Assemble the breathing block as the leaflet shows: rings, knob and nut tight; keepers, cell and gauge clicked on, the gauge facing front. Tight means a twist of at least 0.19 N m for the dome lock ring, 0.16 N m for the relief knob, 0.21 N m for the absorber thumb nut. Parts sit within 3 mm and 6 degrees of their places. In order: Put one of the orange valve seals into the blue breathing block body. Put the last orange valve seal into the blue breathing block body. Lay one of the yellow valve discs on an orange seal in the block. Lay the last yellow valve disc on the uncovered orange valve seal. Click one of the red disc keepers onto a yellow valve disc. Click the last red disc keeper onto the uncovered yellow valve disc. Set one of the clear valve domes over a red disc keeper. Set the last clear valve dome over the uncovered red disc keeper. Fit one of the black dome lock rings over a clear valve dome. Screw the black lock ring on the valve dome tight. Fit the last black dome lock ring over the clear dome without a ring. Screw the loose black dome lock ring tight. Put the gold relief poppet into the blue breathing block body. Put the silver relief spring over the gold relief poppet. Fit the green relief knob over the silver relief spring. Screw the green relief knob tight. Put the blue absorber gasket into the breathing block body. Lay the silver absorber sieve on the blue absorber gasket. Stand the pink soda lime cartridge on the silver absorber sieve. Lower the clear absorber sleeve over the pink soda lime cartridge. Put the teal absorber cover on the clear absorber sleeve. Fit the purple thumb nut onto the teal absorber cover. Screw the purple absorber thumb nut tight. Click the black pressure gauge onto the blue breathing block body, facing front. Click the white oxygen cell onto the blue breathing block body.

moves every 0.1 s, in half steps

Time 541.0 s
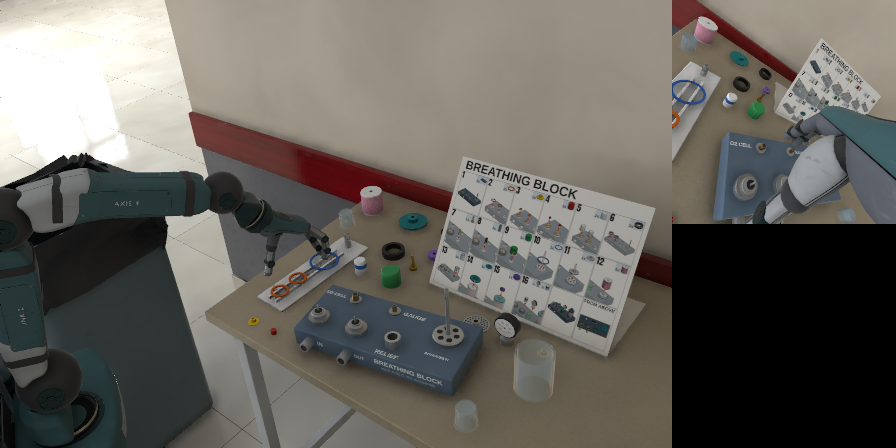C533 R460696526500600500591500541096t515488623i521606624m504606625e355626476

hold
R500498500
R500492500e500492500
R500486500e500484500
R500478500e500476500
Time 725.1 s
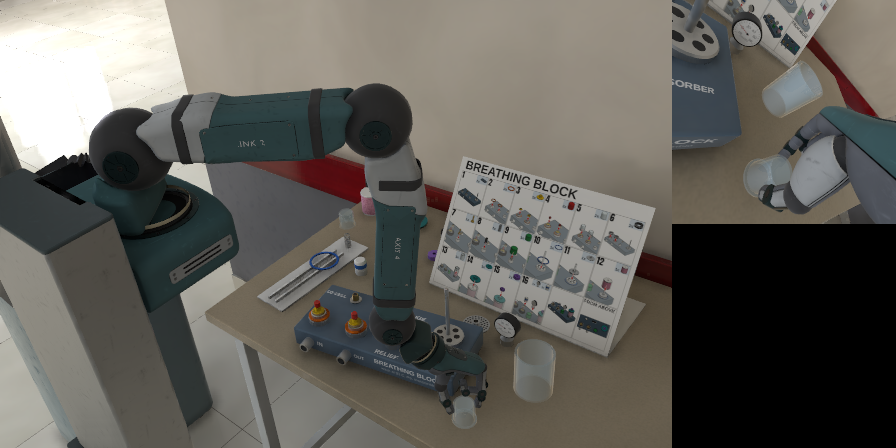C533 R534733459503599483598500518021t515519624i515568625m506544566e506593459

R490448511500498500500m500501498
R485438518500496500500
R475442531500492500500
R465454541500490502500
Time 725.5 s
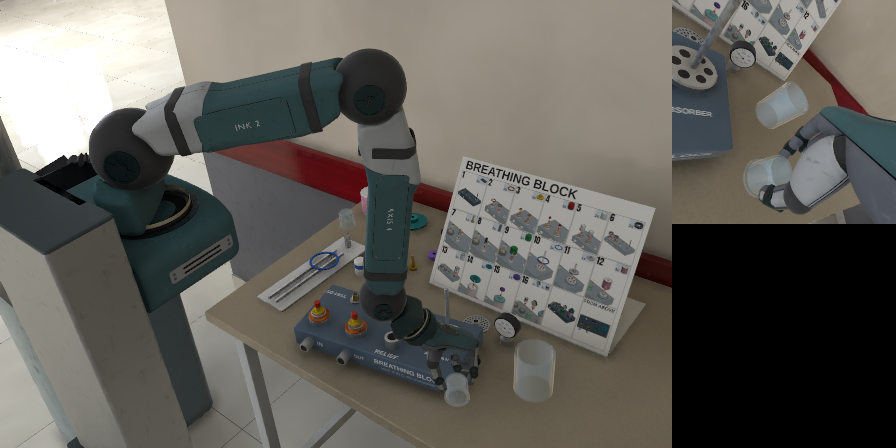C533 R531723462504599483598500521022t515519624i515568625m506544564e504581462

R460464548500488502500
R458470552500486500500
R455474554500484500500
R453474553500484500500
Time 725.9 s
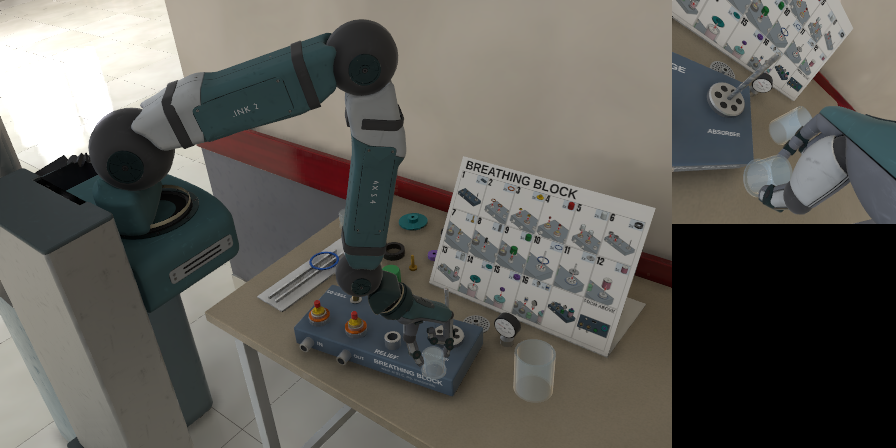C533 R521714473506598483595500531022t515519624i515568625m506545564e502574470

R451474555500484500500
R453474555500482500500
R453476555500482500500
R455478556500482502500
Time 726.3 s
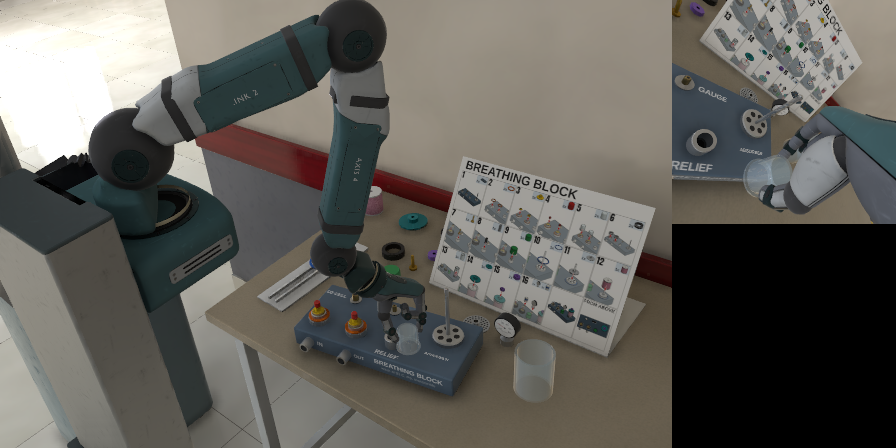C533 R511709484508598484590500544022t515519624i515568625m506545564e500570480

R455482558500480502500
R454488560500478500500
R452494561500478500500
R452498561500476500500
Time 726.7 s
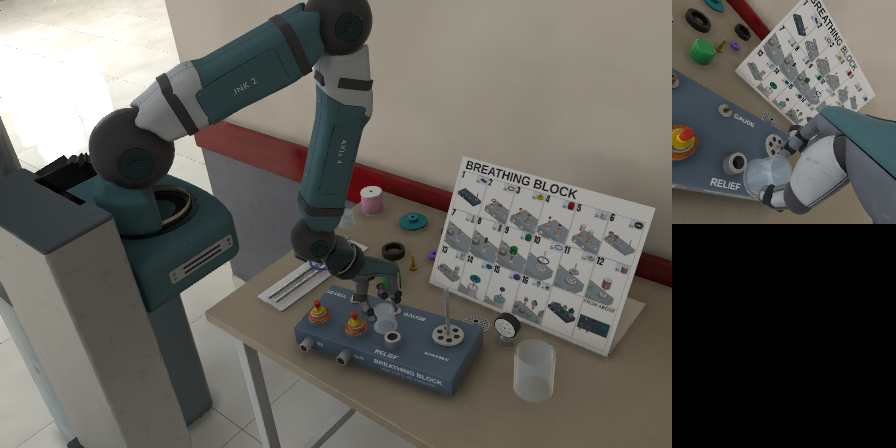C533 R501706496510598485582500557022t515519624i515568625m506545564e495568492

R454500562500476500500
R454502560502476500500
R457502554502478500500
R464502547500482500500
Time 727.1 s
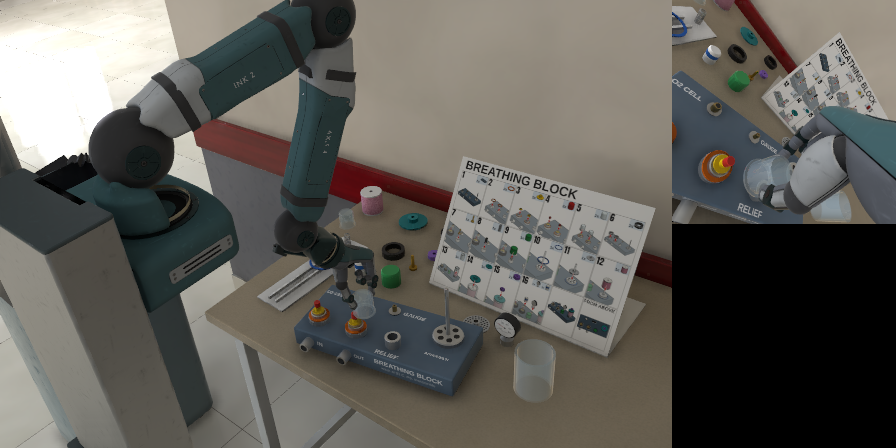C533 R492706506512598487572500569022t515519624i515568625m506545564e489569505

R472502536500486502500
R480504527500490502500
R488514514
R495526507502498500500t502508499m500501499
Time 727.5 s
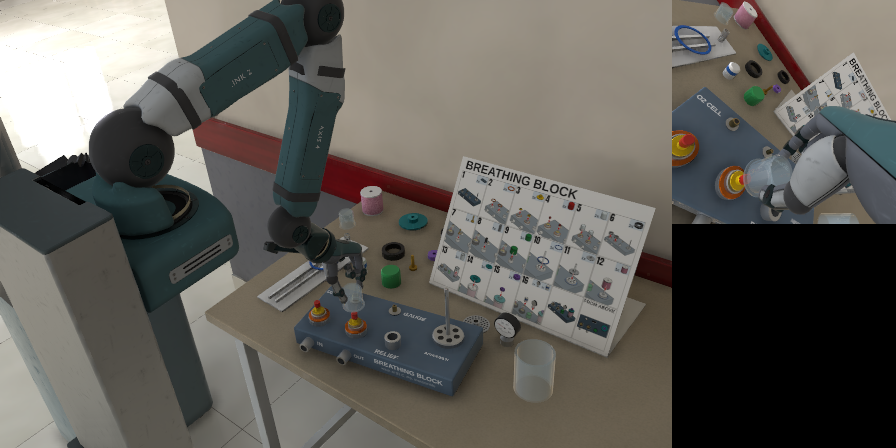C533 R487707513513598488565501576022t515519624i515568625m506545564e486571511

R500532502
R500532500
R500526500
R500518500
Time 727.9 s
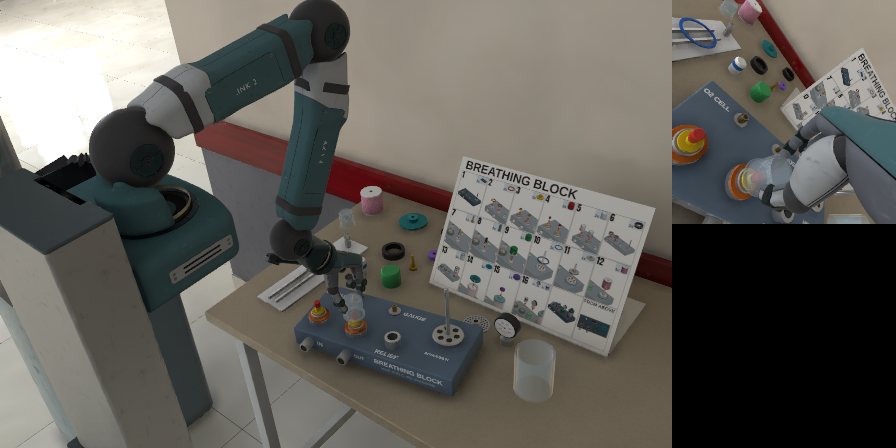C533 R487714513513599489565500576023t516519624i515568625m506546563e487578512

R500510500
hold
hold
hold
R500502498500500500500
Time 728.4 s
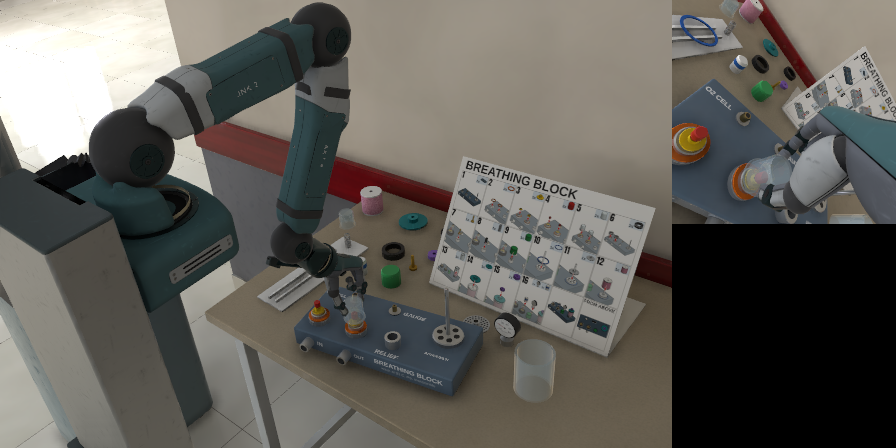C533 R487715513513599489565500576023t516519624i515568625m506546563e488579512

R500504498
R500506498
R500510498
R500510498
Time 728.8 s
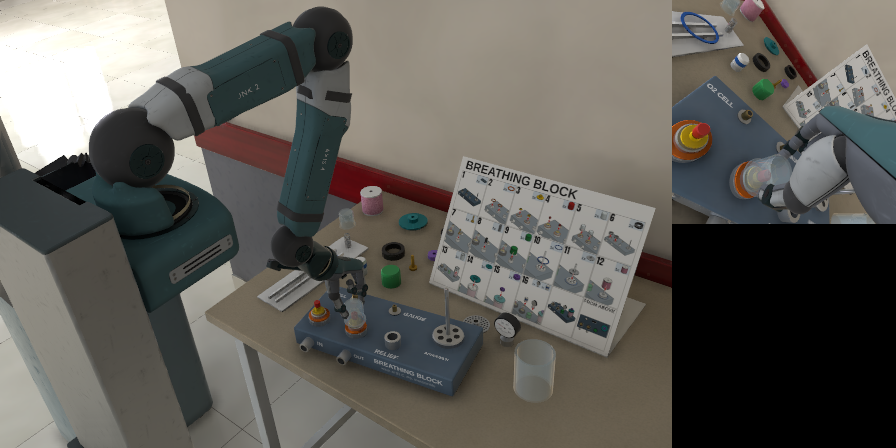C533 R487717513513598489565500576023t516519624i515568625m506546563e488581512

R500508498
R500506498
R500506498
hold
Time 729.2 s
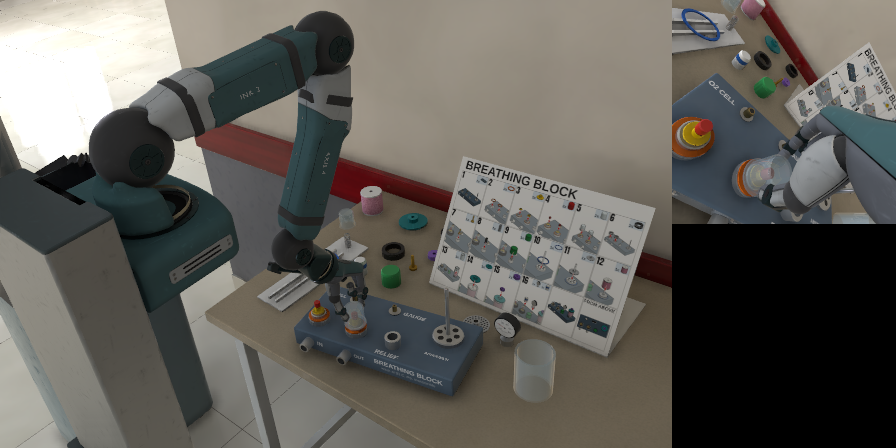C533 R487718513513598488565500576023t516519624i515568625m506546563e488583512

Rt500509499
hold
hold
R500500500
R500502502
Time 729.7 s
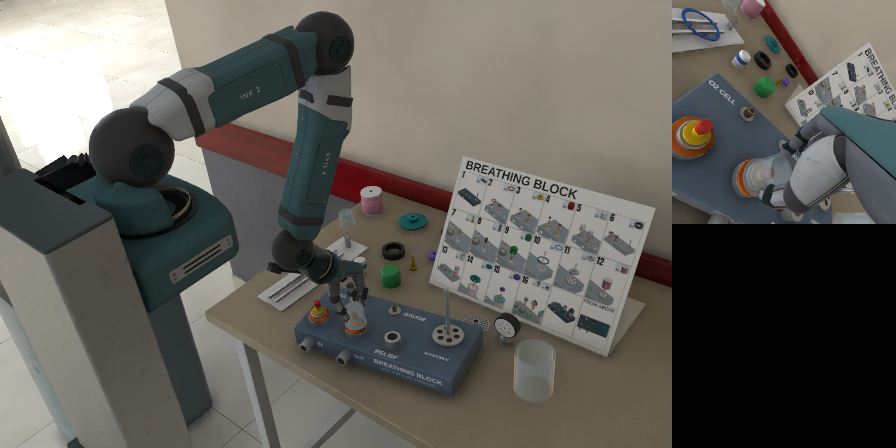C533 R487718513513598488565500576022t516519624i515568625m506546563e488583512

R500504502
R500504500
R500504500
R500506500
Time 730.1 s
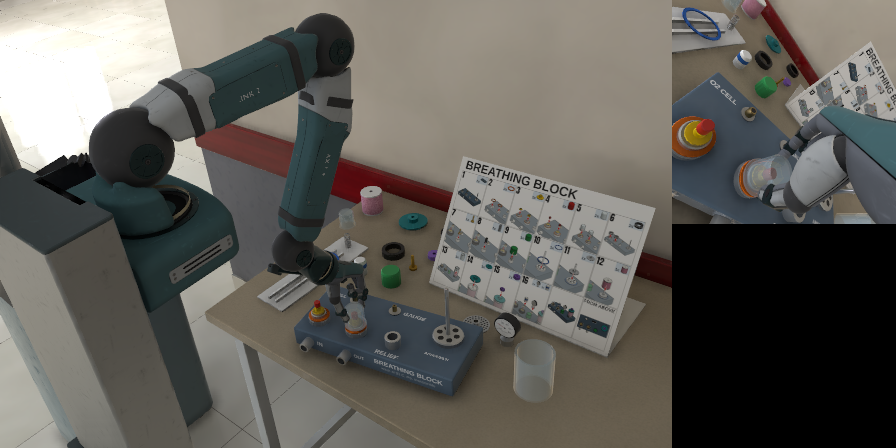C533 R487719513513598489565500576022t515519624i515568625m506546563e488584513

R500506500
R500504500
R500504500
hold
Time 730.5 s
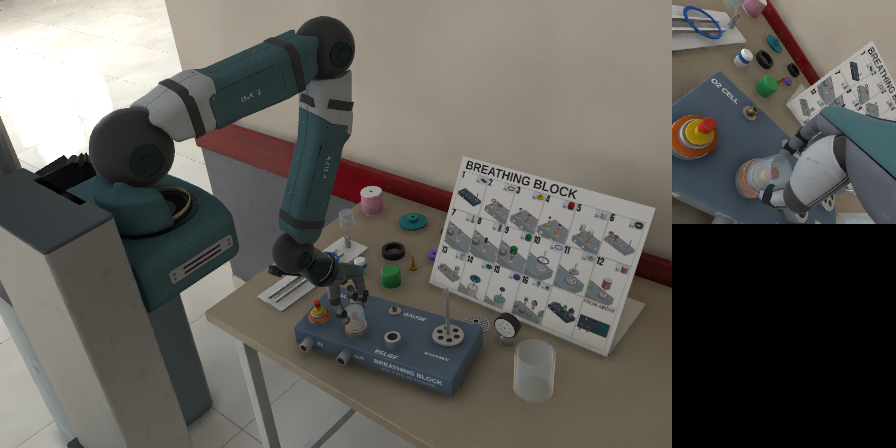C533 R487720513513599489565500576022t515519624i515568625m506546563e489585513

R500502498
hold
hold
R500500500
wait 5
Rt500504499i501496499
Rt500501500i500499500
Rt500498500i500502500
Rt500496500i500504500
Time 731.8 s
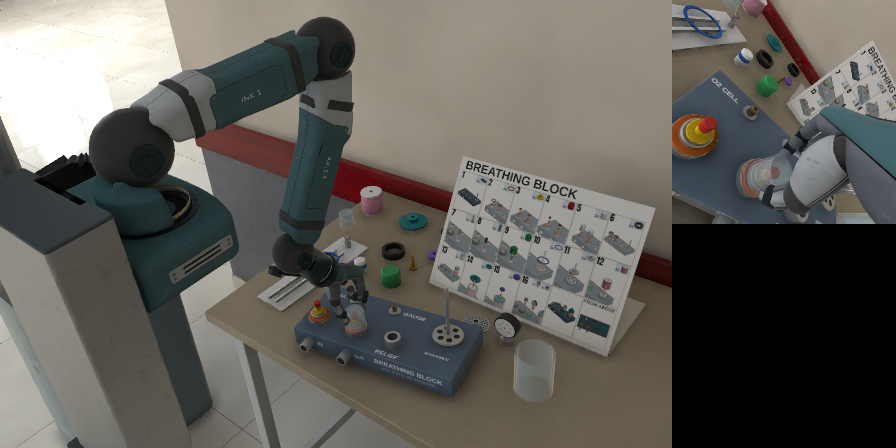C533 R487721513513598488565500576024t515518624i515569625m506546563e489585513

Rt500491500i500511500m500499502
Rt500491500i500512500m500498506
Rt500497500i500508500m500498507
Rm500499507
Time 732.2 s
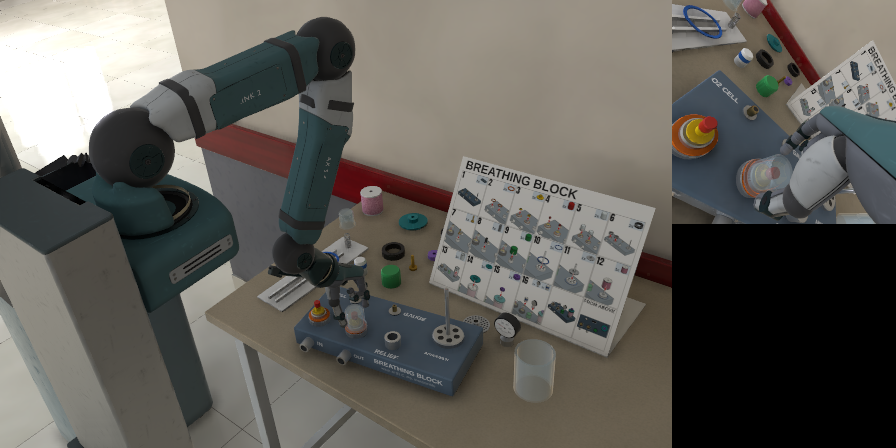C533 R487721513513598489565500576037t515510624i515581625m506543568e489585513

R500498500m500500506
R500496500
R500488500t500499500i500501500
R500474500t500499500
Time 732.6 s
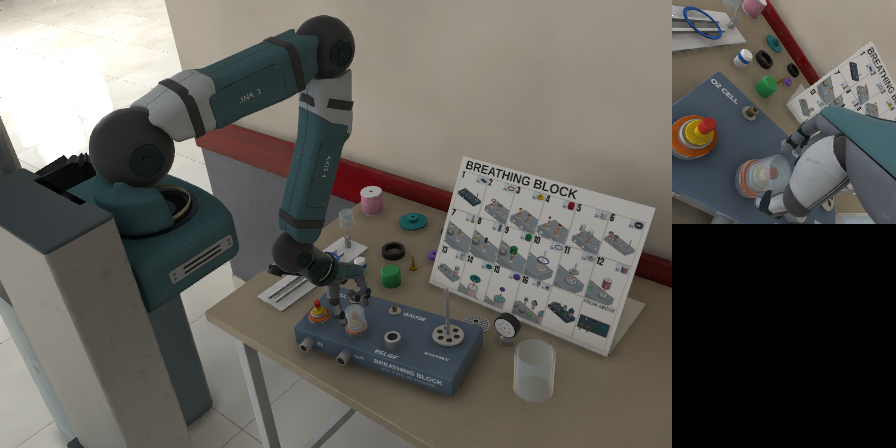C533 R487719513513598489565500576035t515512624i515581625m506543574e488584513

R500464514500496500500t500498500i500502500
R498464540500488500500i500502500
R496472562500484500500i500502500
R496486576500482500500t500499500
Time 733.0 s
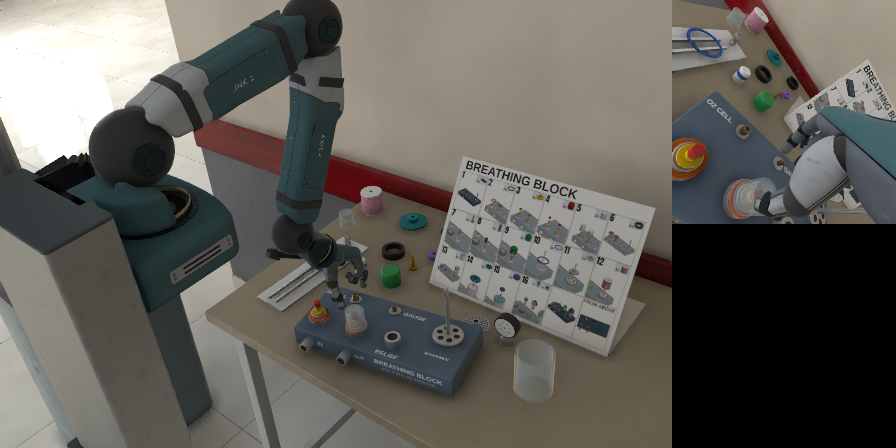C533 R486712520514598490560500580038t515510624i515583625m506543574e483575516

R498496581500480500500t500499500
R495500582500482500500
R495502582500482500500
R493506582500484500500
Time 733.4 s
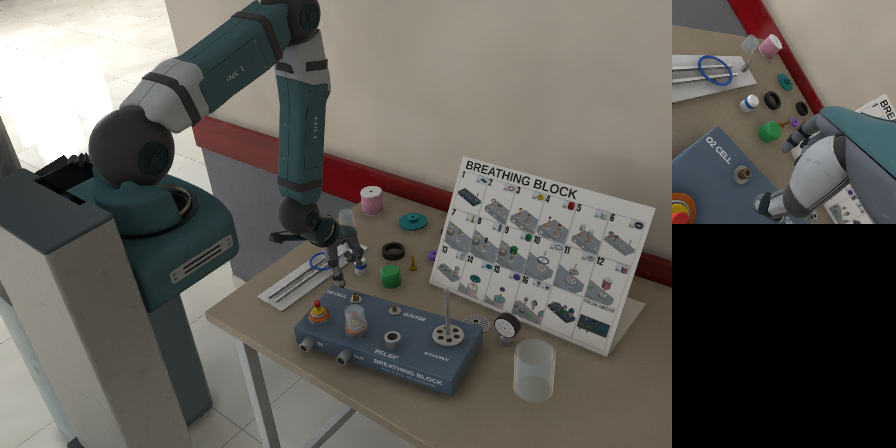C533 R486712535515598491549500587039t515510624i515584625m506543574e475572524

R493508582500486500500i500501500
R494510580502486500500
R494510580500486500500
R493510582500488500500
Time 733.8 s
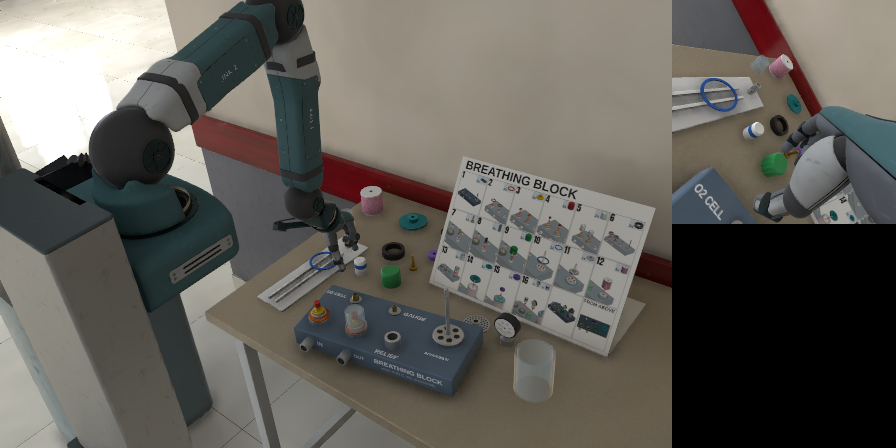C533 R485714554516598493538501592039t515509624i515584625m506543574e468574530

R495510582502488500500
R495510582502488500500
R495508582500490500500t500499500
R496508580500490500500
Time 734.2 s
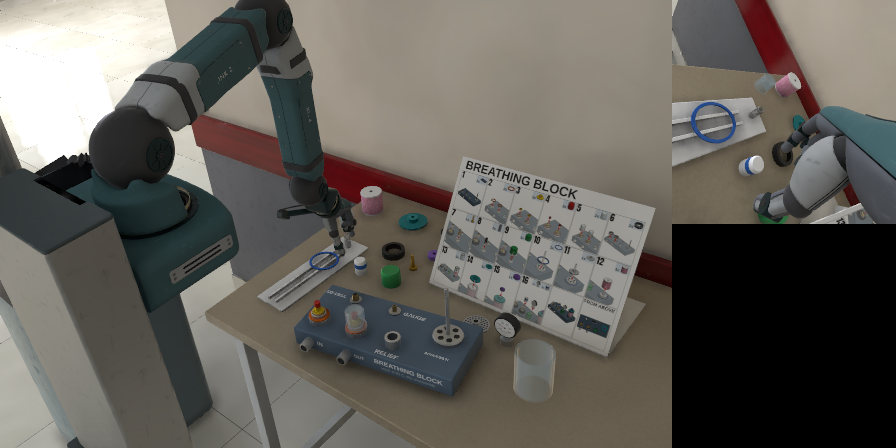C533 R484716570516598494531500595039t515509624i515585625m506543574e463577534

R494510578500490500500
R494510580502492500500
R496508580502492500500
R496508580500492500500
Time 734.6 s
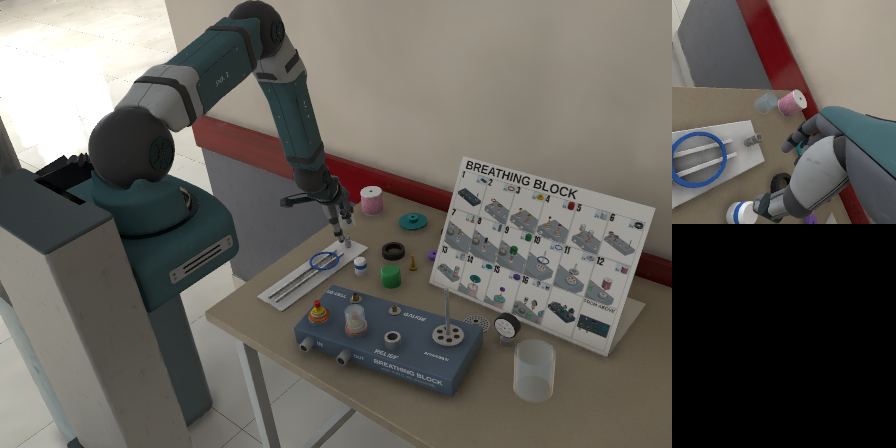C533 R483719587516599495525501597040t515509624i515585625m506543574e458583538

R496508580500492500500
R496508580502492500500
R496508578502492498500
R496510578502494500500
